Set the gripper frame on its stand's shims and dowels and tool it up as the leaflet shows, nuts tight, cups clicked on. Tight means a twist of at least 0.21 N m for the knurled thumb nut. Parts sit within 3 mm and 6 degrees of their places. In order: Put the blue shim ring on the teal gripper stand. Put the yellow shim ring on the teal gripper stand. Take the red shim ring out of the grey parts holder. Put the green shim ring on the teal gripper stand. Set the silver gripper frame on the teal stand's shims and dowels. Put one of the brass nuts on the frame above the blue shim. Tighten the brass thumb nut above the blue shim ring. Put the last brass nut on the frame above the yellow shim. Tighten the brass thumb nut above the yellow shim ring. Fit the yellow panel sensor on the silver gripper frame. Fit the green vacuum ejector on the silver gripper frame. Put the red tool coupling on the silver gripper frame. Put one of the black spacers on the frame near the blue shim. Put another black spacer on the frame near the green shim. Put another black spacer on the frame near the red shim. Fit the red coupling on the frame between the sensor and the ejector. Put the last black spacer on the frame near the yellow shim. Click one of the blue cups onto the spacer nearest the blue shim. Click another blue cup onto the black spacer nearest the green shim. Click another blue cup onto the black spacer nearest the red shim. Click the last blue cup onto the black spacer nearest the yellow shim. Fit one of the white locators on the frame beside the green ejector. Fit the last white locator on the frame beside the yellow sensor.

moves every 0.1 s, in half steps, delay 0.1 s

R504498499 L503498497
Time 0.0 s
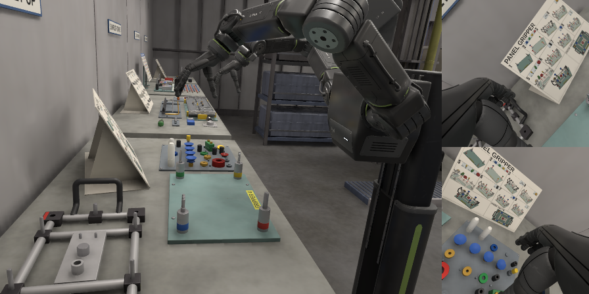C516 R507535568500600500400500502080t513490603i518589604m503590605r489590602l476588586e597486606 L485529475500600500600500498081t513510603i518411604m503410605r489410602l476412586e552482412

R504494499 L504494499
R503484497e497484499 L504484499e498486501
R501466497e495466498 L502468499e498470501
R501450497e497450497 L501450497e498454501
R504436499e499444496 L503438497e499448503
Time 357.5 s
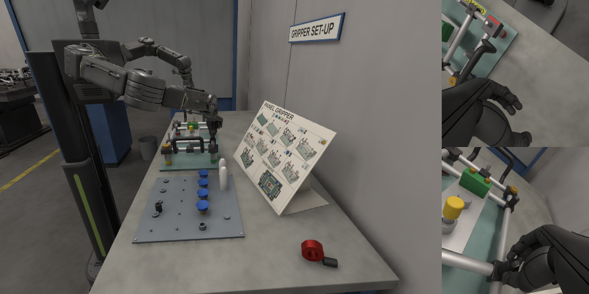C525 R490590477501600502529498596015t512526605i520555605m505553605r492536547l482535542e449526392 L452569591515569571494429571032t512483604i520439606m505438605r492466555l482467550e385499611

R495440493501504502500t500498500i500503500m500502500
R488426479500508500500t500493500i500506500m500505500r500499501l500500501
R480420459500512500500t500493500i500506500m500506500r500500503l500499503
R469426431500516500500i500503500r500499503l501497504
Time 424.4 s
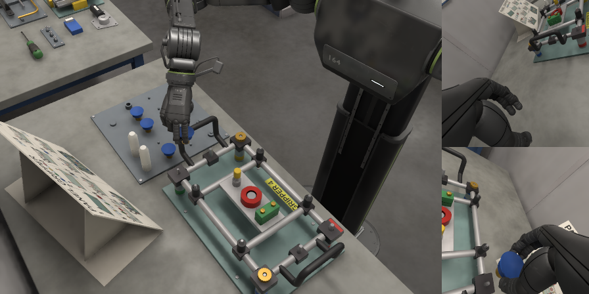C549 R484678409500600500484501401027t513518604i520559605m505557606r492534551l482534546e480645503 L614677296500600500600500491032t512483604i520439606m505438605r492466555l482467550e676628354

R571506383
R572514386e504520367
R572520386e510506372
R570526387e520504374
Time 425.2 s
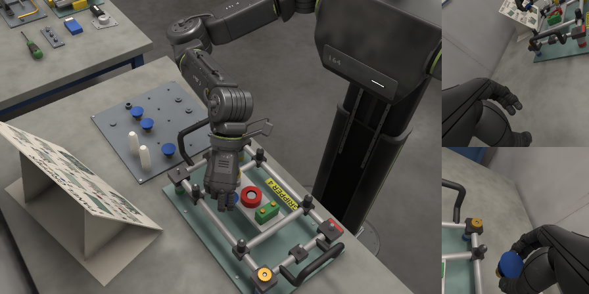C549 R508685368500600501484501401027t513518604i520558605m505557606r492534550l482534546e486652460 L615677296500600500600500491032t512483604i520439606m505438605r492466555l482467550e677628354

R532538450
R516532472
R508524489
R500514500
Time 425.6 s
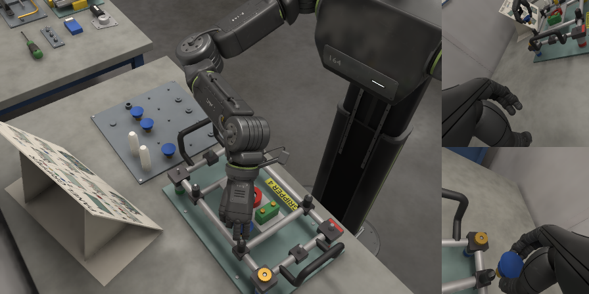C549 R514691359500600500484500401027t513518604i520558605m505557606r492534550l482534546e490655453 L615677296500600500600500491032t512483604i520439606m505438605r492466555l482467550e677628354

R499506504
hold
hold
hold
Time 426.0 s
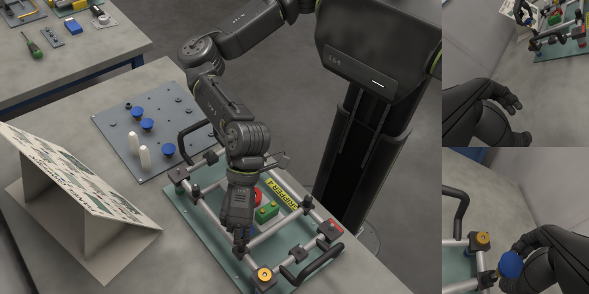C549 R514693359500600500484500401027t513518604i520558605m505557606r492534550l482534546e490656453 L615677296500600500600500491032t512483604i520439606m505438605r492466555l482467550e677628354

R499504504
R499510504498500498500
R499514504
R499512504498498498500
R499510504498484498500
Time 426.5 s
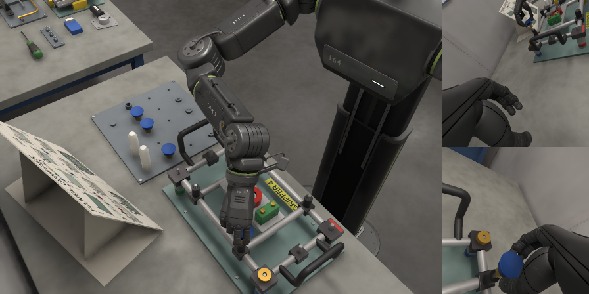C549 R513694359501600499484500401027t513518604i520558605m505557606r492534550l482534546e491656454 L615677296500600500600500491032t512483604i520439606m505438605r492466555l482467550e677628354

R499508504498470498500
R499506504498460500500
R500504502500456500500
R500504502500454500500
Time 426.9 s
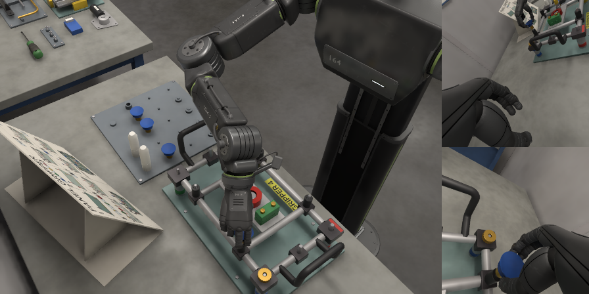C549 R513696359502600499502499400027t513518604i520558605m505557606r492534550l482534546e490656455 L615677296500600500600500491032t512483604i520439606m505438605r492466555l482467550e677628354

R500504502500456500500e499490494
R500502502498470500500
hold
hold
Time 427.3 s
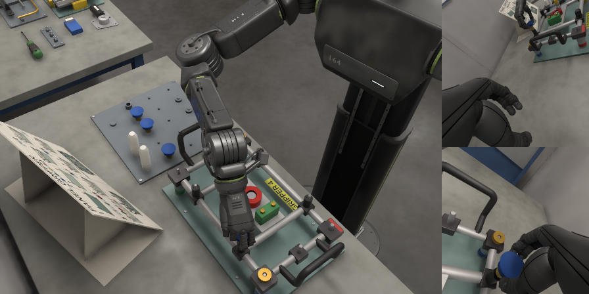C549 R513697359502600500524499403027t513518604i520559605m505557606r492534550l482534546e489655455 L615677296500600500600500491032t512483604i520439606m505438605r492466555l482467550e677628354

R501498504
hold
R501500504500496500500
R501502504500484500500
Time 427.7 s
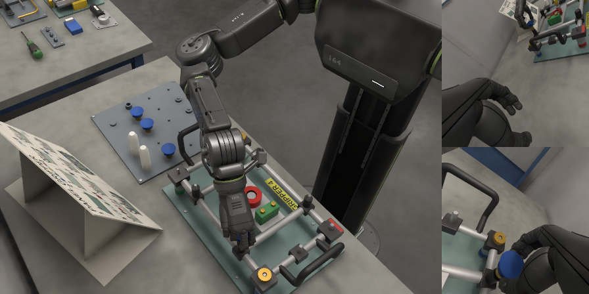C549 R513697359502600499525499403028t513518604i521559605m505557606r492534550l482534546e489655455 L615677296500600500600500491032t512483604i520439606m505438605r492466555l482467550e677628354

R502504502500472500500t501504500
R500502502500474500500t500501500i500499500m500499500
Rt500499500i500501500m500501500
R499496504m500502500
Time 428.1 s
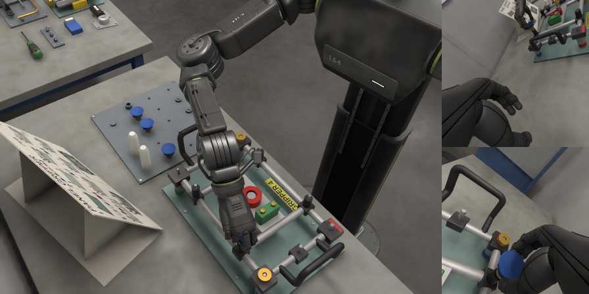C549 R514698359502600500537499407029t513517605i521559606m505557606r492534550l482534546e490655454 L615677296500600500600500491032t512483604i520439606m505438605r492466555l482467550e677628354

Rt500499500i500502500m500502500
R501494504t500498500i500503500m500503500
R499492504t500495500i500506500m500507500r500500501l500500501
R499482504t500491500i500509500m500511500r500500502
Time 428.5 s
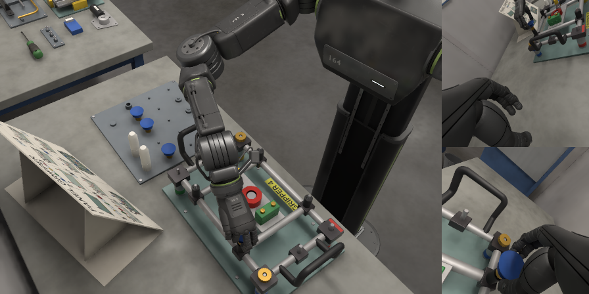C549 R514697359502600500539499408033t513515605i521562606m505560606r492534550l482534546e490655454 L615677296500600500600500491032t512483604i520439606m505438605r492466555l482467550e677628354

R499474506500498502500i499507500r500499504l500500502
R496468516499498504500t500496500
R490470527t499500500r500500502
R486478538t500501500r500500501l501499503
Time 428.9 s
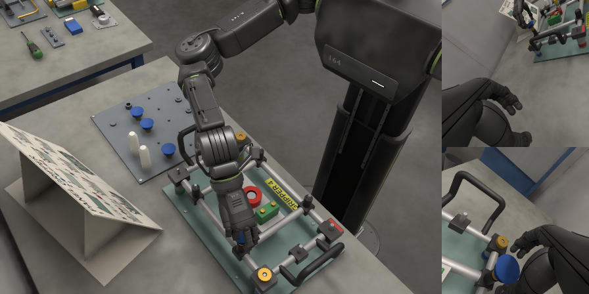C549 R513694360501600500540499408050t513507605i520570606m505570606r492534554l482534547e489653454 L615677296500600500600500491032t512483604i520439606m505438605r492466555l482467550e677628354

R483492542m500500499r500500501e483494532
R489506533e488498524
R493516519
R499522508
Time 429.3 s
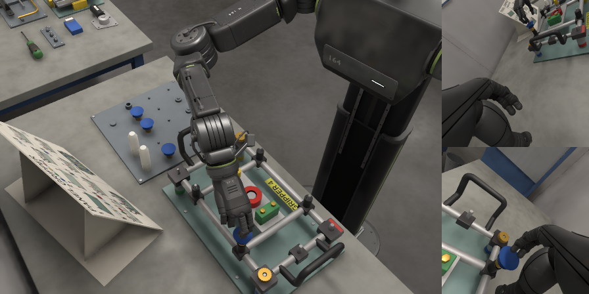C549 R511692366500600499540499408049t513508605i520570606m505571605r492534555l482533550e486652460 L615677296500600500600500491032t512483604i520439606m505438605r492466555l482467550e677628354

R499522504
R500520502
R499524504m501500501
R499524504
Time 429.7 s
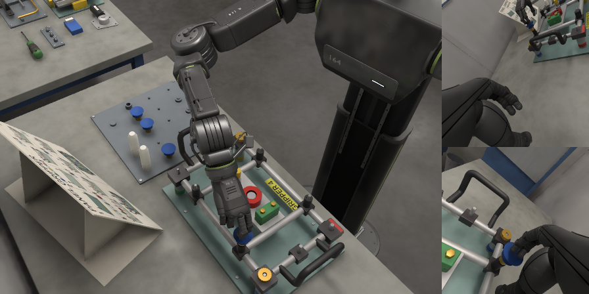C549 R511694366501600498540498408049t513508605i520570605m505570604r492534555l482533550e486654461 L615677296500600500600500491032t512483604i520439606m505438605r492466555l482467550e676628354

hold
hold
R499522504
hold
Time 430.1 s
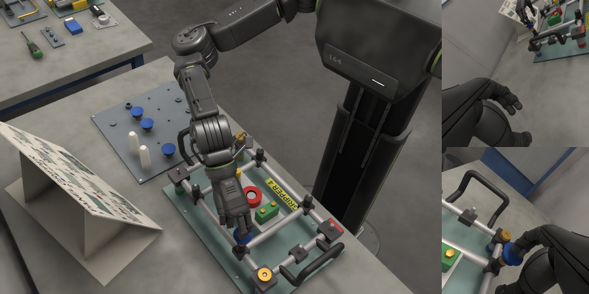C549 R511694366501600497540496408049t513508605i520570605m505570605r492534555l482533550e486654461 L615677296500600500600500491032t512483604i520439606m505438605r492466555l482467550e676628354

R499518504
R499504504i500501500m501500502
R500488502
R505482495
R510478485
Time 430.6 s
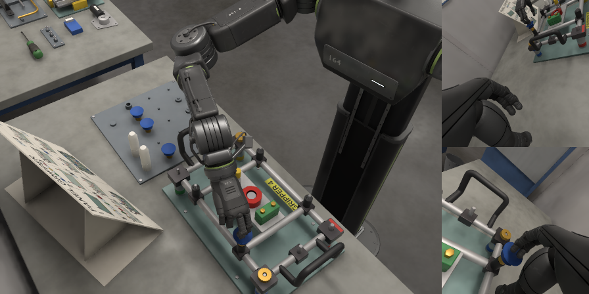C549 R510693366501600499540499408049t513508605i520570605m506570606r492534555l482533550e486653460 L614677296500600500600500491032t512483604i520439606m505438605r492466555l482467550e676628354

R516484478m500500499
R518490473
R516500476m499500499
R511506481
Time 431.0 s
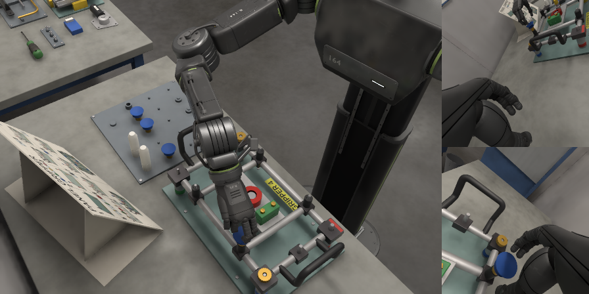C549 R513691362500600500540499408049t513508605i520571605m506570605r492534555l482533550e487652456 L615677296500600500600500491032t512483604i520439606m505438605r492466555l482467550e677628354

R505512491
R502516498
R500520502
R499522504
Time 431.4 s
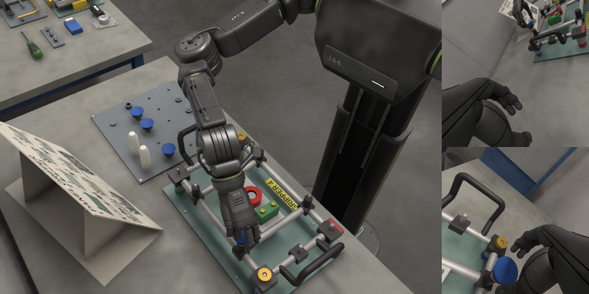C549 R514694360500600500540500408049t513508605i520571605m505570605r492534555l482533550e489653454 L615677296500600500600500491032t512483604i520439606m505438605r492466555l482467550e677628354

R500522502
R500518502
hold
hold
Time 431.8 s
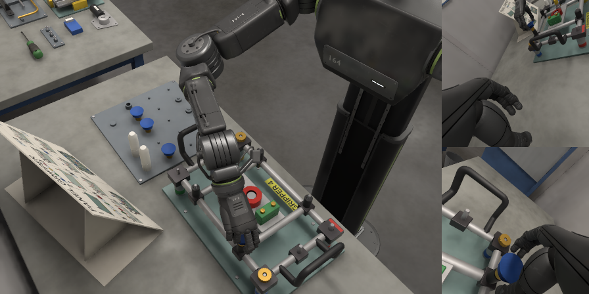C549 R514697360500600500540500408049t513508605i520571605m505570605r492534555l482533550e490655454 L615677296500600500600500491032t512483604i520439606m505438605r492466555l482467550e677628354

hold
Rt500503500i500497500m500497500
Rt500505500i500495500m500495500
Ri500495500m500495500
Rt500505500i500495500m500495500
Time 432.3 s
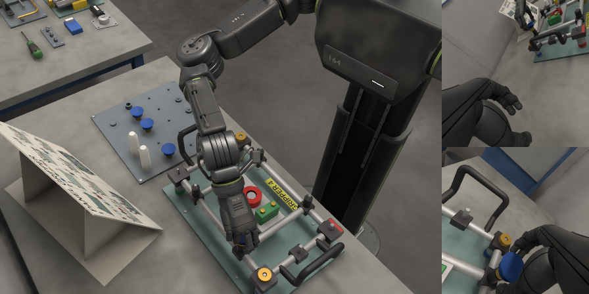C549 R514698360500600500540500408043t513511605i520567605m505567605r492534555l482533550e490655454 L615677296500600500600500491032t512483604i520439606m505438605r492466555l482467550e677628354

Rt500504500i500495500m500495500
Rt500504500i500495500m500495500
Rt500504500i500495500m500495500
Rt500501500i500495500m501500500
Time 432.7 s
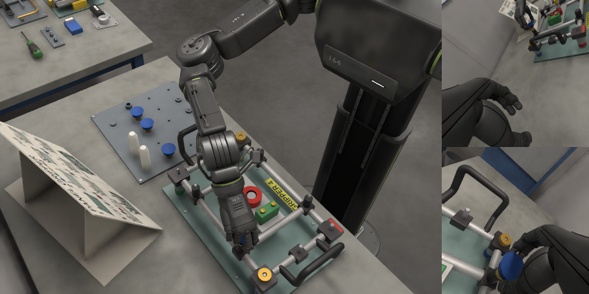C549 R514698359500600500540499408033t513515605i520561605m505561606r492534555l482533550e490655454 L615677296500600500600500491032t512483604i520439606m505438605r492466555l482467550e677628354

Rt500503499i500499499m500498499l500500499
Rt500505499i499499500m500497499r500500498l500500498
Rt500506499i499498499m500496499
R501494504r500500497l500500498
R501490504
Rt501504500l500501498
Ri500497500r500501499
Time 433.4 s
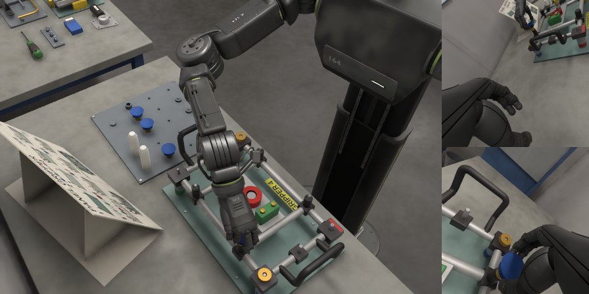C549 R514698360500600500540500408032t513516604i520561605m505561606r492534553l482533548e490655454 L615677296500600500600500491032t512483604i520439606m505438605r492466555l482467550e677628354

hold
Rt500506499r500501499
Rr500501499l500500499
Rt500504499m500497499
Rt500501500i500499500m500499500l501500500
Rt500499500i500501500m500501500r500499501l500500501
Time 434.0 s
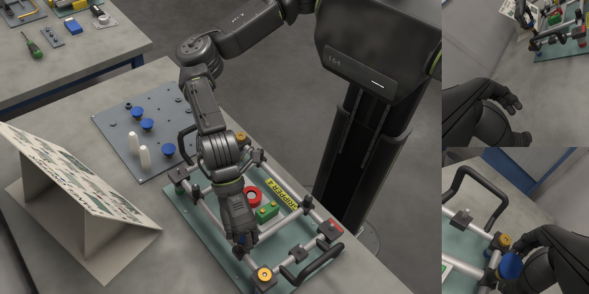C549 R514697360500600500540500408033t513516605i520561606m505562606r492535551l482534546e490655454 L614677296500600500600500491032t512483604i520439606m505438605r492466555l482467550e677628354

Rt500499500i500502500m500501500
R499496504t500498500i500502500m500502500
Rt500498500i500502500m500502500
Rt500494500i500505500m500506499
Rt500494500i500507500m500507499r500500502l500500501
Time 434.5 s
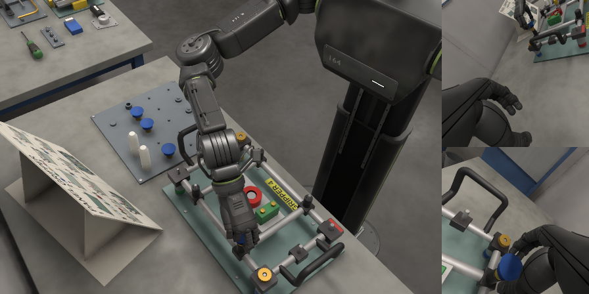C549 R514697360500600500540499408039t513513605i520564606m505565606r492534552l482534547e490655454 L615677296500600500600500491032t512483604i520439606m505438605r492466555l482467550e677628354

hold
Rt500498500m500502500l500500501
Rr500500502l501499502
R501488504l501499502
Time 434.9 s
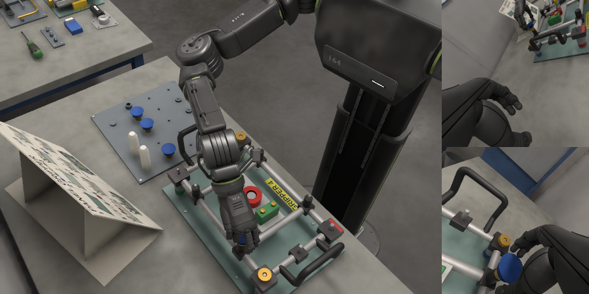C549 R514697360500600500540499408050t512508605i520571606m505571605r492534554l482533548e490655454 L615677296500600500600500491032t512483604i520439606m505438605r492466555l482467550e677628354

R499476504
R497462506l500500501
R494452513
R485448532500502500500e479472521
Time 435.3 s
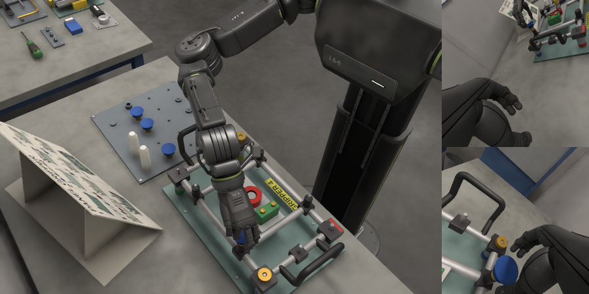C549 R513693360500600499540499408050t512508605i520571606m505571606r492534555l482533550e489653454 L615677296500600500600500491032t512483604i520439606m505438605r492466555l482467550e677628354

R473450555502504500500
R457452578500506500500
R446454599500506500500
R438458612500506500500
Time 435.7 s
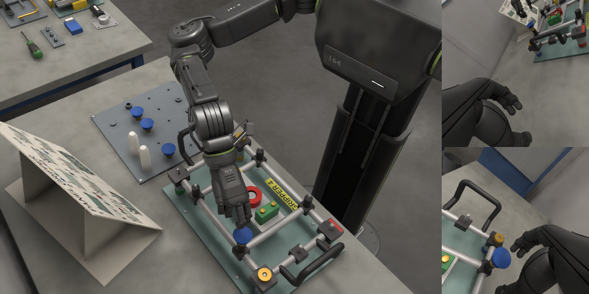C549 R507683371500600499537499407050t512508605i520571606m505571606r492534555l482533550e482648466 L615677296500600500600500491032t512483604i520439606m505438605r492466555l482467550e677628354

R435464619502508500500
R432470623502508498500
R432476625502508498500e487474623
R430480625502506498500
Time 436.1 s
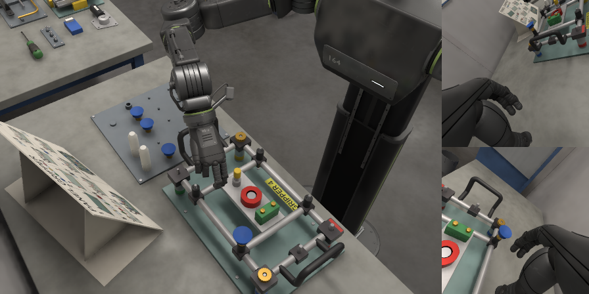C549 R497678389500600499533499406050t512508605i520571606m505571606r492534555l482533550e479646481 L615677296500600500600500491032t512483604i520439606m505438605r492466555l482467550e677628354

R430486625502508500500
R430494627502508500500
R430502627500508498500
R430512625500508498500
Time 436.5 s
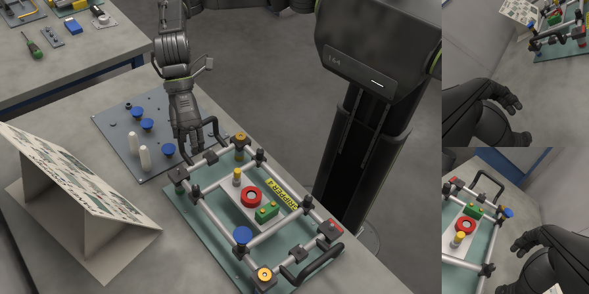C549 R485676410499600499528500404050t512508605i520571606m505571606r492534555l482533550e479642503 L615677296500600500600500491032t512483604i520439606m505438605r492466555l482467550e677628354

R430522623500508498500
R433540619502508500500
R438554612502508500500
R446578597502508500500
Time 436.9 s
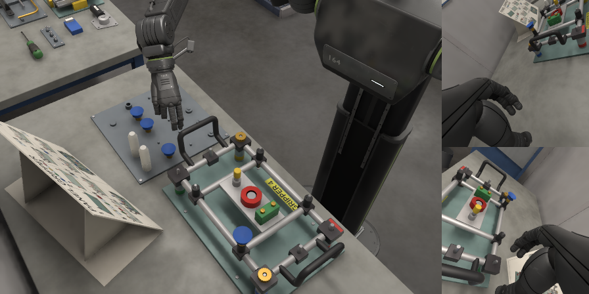C549 R471682433500600499523499403050t512508605i520571606m505571606r492534555l482533550e487636526 L615677296500600500600500491032t512483604i520439606m505438605r492466555l482467550e676628354

R460596577502508500500
R474608551
R486610528502504500500
R494606511
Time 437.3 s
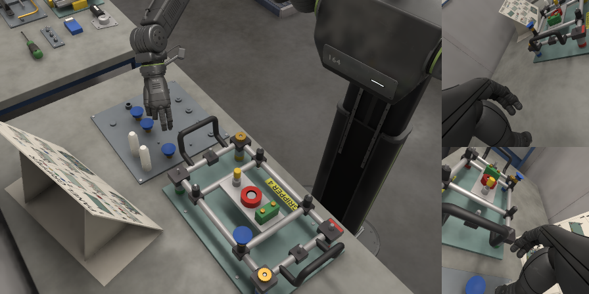C549 R466697443501600500520500402050t512508605i520571606m505571606r492534555l482533550e490636531 L615677296500600500600500491032t512483604i520439606m505438605r492466555l482467550e676628354

R499600506500502502500e493528481
R502588502
R502572502
R502552502
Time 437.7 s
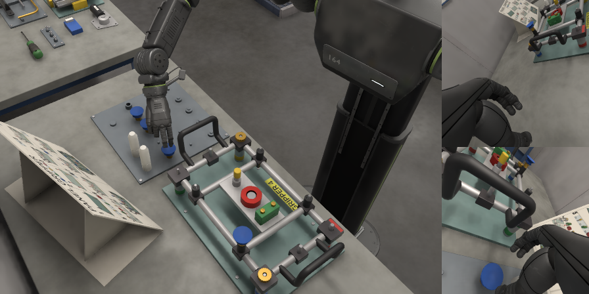C549 R465716444500600500519500402050t512508605i520571606m505571606r492534555l482533550e489642527 L614677296500600500600500491032t512483604i520439606m505438605r492466555l482467550e676628354

R502532502
hold
R502504502
hold
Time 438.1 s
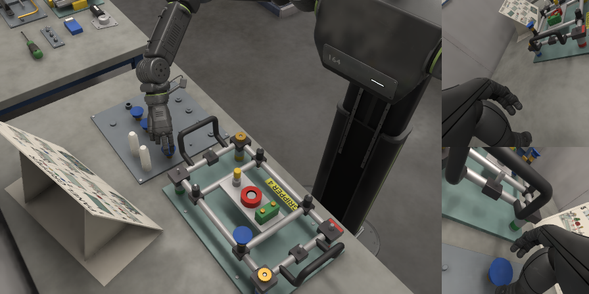C549 R465720444500600500519500402050t512508605i520571606m505571606r492534555l482533550e488644526 L614677296500600500600500491032t512483604i520439606m505438605r492466555l482467550e676628354

R502500502
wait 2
R500506502
R500516502
R500524500
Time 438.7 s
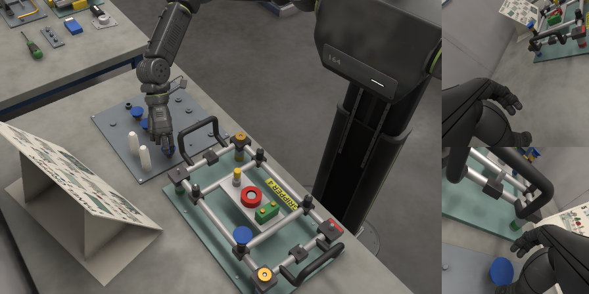C549 R465721444500600500519500402050t512508605i520571606m505571606r492534555l482533550e488644526 L614677296500600500600500491032t512483604i520439606m505438605r492466555l482467550e676628354

R502530500
R502528502
R502524502t500502500i500498500m500497500
R502516502t500504500i500496500m500495500
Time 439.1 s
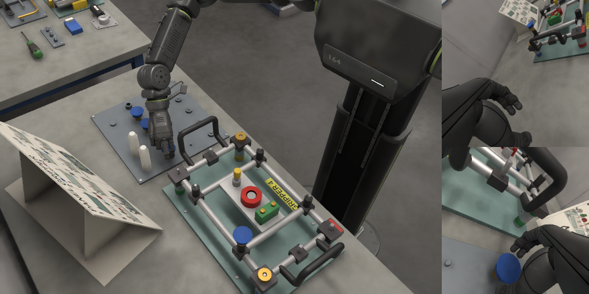C549 R465726444500600500519500402050t512508605i520571606m505570606r492534555l482533550e488646525 L614677296500600500600500491032t512483604i520439606m505438605r492466555l482467550e676628354

R502510502m500495500
Rt500504500i500496500m500495500
Rt500504500i500494500m500494500
Rt500504500m500494500
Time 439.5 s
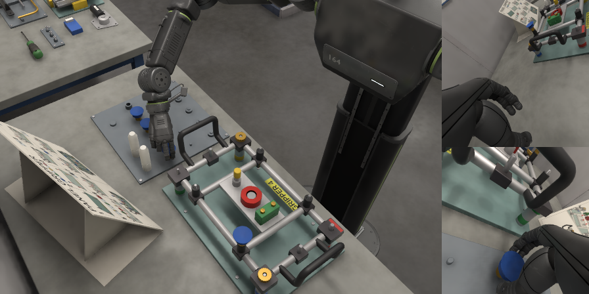C549 R466727444500600500519500402041t513512605i520566606m505564606r492534555l482533550e488648524 L614677296500600500600500491032t512483604i520439606m505438605r492466555l482467550e676628354

Rt500504500i500494500m500494500
Rt500505500i500493500m500494500
Rt500505500i500493500m500499500
R500490502t500500499i500493499
